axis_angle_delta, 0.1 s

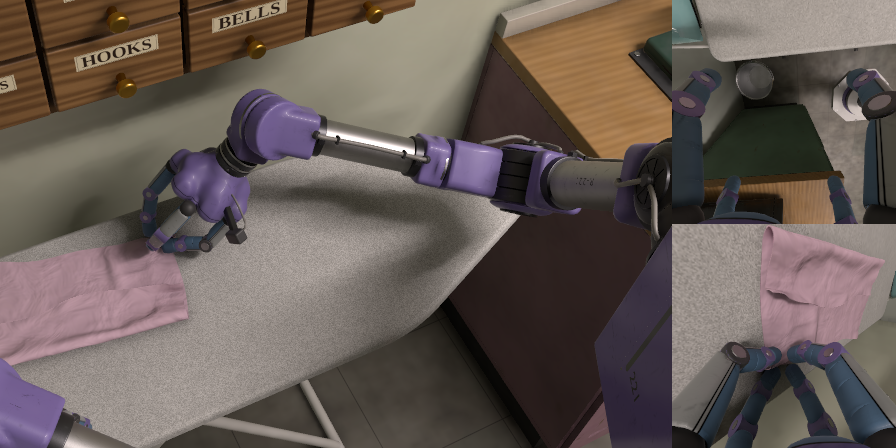R 684 -437 905, 58 21 -79, 76 -47 44, 15, tips 0 -18 179, 19 0 179, 0 16 179, -20 0 179. L 763 62 1087, 0 0 -100, -38 -92 0, 195, tips 0 110 179, 110 0 179, 0 -110 179, -110 0 179. Camera 521 398 2136, -7 -58 -81, -100 -1 9

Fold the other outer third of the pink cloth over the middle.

right position: -0.2 0.1 -0.1; gripper: 0.5; thumb: 0.0 0.5 0.0; index: -0.5 0.0 0.0; middle: 0.0 -0.6 -0.1; ring: 0.5 0.0 0.0
left position: 0.0 0.0 0.0
